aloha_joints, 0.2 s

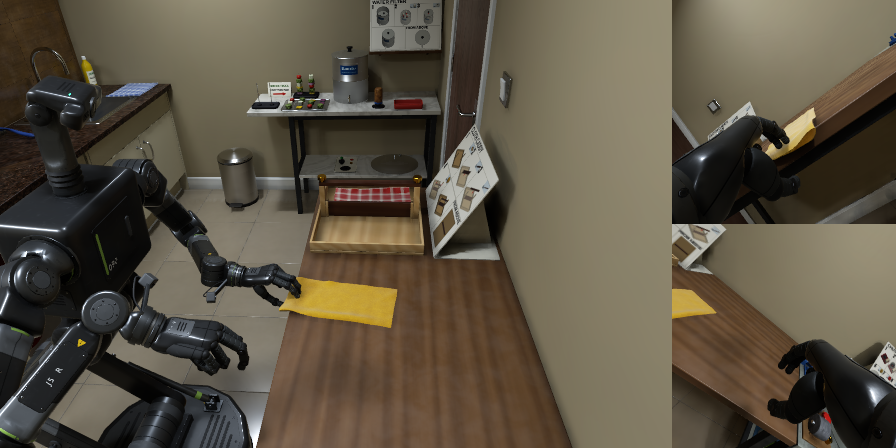R joints 26 67 -7 144 47 -79 48, 415 -273 183, 34 3 -94, 94 8 34, 47, tips 15 15 125, 24 78 126, 7 78 126, -10 40 66, -21 39 59. L joints 5 35 -47 125 -51 -55 74, 435 124 -11, 71 -4 -71, -71 4 -71, 51, tips 15 -14 124, 24 -80 126, 7 -80 125, -10 -40 66, -22 -39 60. Torso joints 249. Base. Camera 699 -810 833, -11 84 -54, 99 10 -4
[0.091, 0.611, -0.822, 2.187, -0.883, -0.953, 1.299, 0.53, 0.015, -0.014, 0.124, 0.024, -0.080, 0.126, 0.007, -0.080, 0.125, -0.010, -0.040, 0.066, -0.022, -0.039, 0.060, 0.461, 1.175, -0.114, 2.509, 0.813, -1.380, 0.833, 0.49, 0.015, 0.015, 0.125, 0.024, 0.078, 0.126, 0.007, 0.078, 0.126, -0.010, 0.040, 0.066, -0.021, 0.039, 0.059, 0.249, 0.000, 0.000, 0.000]

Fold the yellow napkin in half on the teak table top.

[0.055, 0.605, -0.815, 2.136, -1.050, -0.887, 1.422, 0.50, 0.015, -0.018, 0.124, 0.023, -0.078, 0.126, 0.006, -0.078, 0.125, -0.010, -0.040, 0.066, -0.021, -0.039, 0.060, 0.462, 1.175, -0.115, 2.509, 0.813, -1.380, 0.833, 0.49, 0.015, 0.015, 0.125, 0.024, 0.078, 0.126, 0.007, 0.078, 0.125, -0.010, 0.041, 0.066, -0.021, 0.039, 0.059, 0.249, 0.000, 0.000, 0.000]
